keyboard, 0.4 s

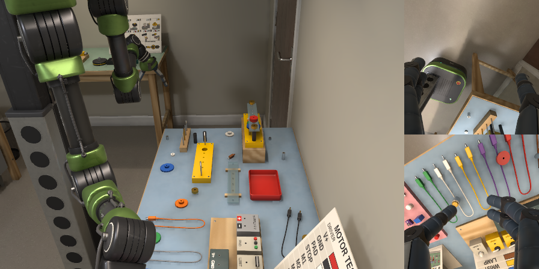R -180 687 367, 0 100 0, 42 0 91, 43, tips 0 -31 145, 12 30 146, -12 30 146. L -296 696 1672, -1 100 0, 96 1 26, 126, tips 0 75 145, 12 -74 147, -12 -74 147. Base. Camera 851, -3 51 86, 100 5 0

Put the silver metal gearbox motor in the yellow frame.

R> f29 L> d1 f30
